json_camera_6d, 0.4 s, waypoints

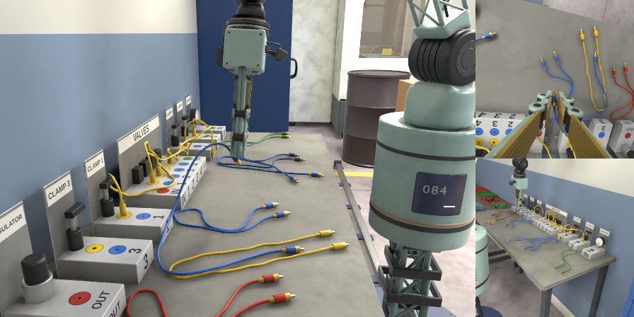R 2 -27 848, -8 98 17, -10 16 -98, 12. Camera 1249, -1 -95 -31
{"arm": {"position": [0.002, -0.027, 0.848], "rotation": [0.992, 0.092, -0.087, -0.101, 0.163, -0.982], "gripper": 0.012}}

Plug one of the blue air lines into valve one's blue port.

{"arm": {"position": [-0.053, -0.022, 0.909], "rotation": [0.887, 0.461, -0.030, -0.122, 0.170, -0.978], "gripper": 0.000}}
